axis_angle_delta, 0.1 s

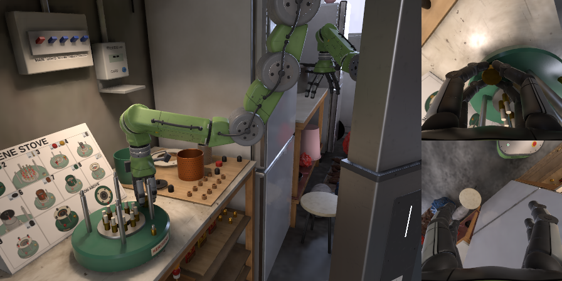R 466 -295 270, 0 0 -100, 0 100 0, 126, tips 18 -74 147, 18 74 147, -18 74 147, -18 -74 147. L 255 587 72, 0 1 -100, -100 -1 0, 4, tips 21 7 145, 18 -12 145, -18 -13 145, -18 13 145. Base. Camera -592 726 542, 87 -37 -33, -41 -91 -4

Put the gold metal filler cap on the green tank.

right position: 0.0 0.0 0.0
left position: -0.1 0.0 -0.2; rotation: -0.20 0.04 -0.98 1.8; gripper: 0.0; thumb: -0.2 -1.2 -0.6; index: 0.0 2.0 -0.9; middle: 0.0 2.1 -0.9; ring: 0.0 -2.0 -0.9
base: 0.0 0.0 0.0
